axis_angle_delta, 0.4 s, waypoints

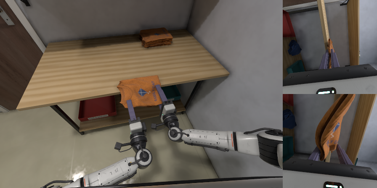R 579 -117 769, 98 20 0, 0 0 100, 57. L 488 38 789, 98 20 0, 0 0 100, 8. Base. Head -3 52. Camera 145 -4 1294, 62 -3 -78, -5 -100 0

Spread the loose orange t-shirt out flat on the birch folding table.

right position: 0.0 -0.2 0.8; rotation: -0.62 -0.15 0.77 0.1; gripper: 3.2
left position: 0.0 0.0 0.0; rotation: -0.51 -0.80 0.30 0.2; gripper: 0.5
base: 0.0 0.0 0.0
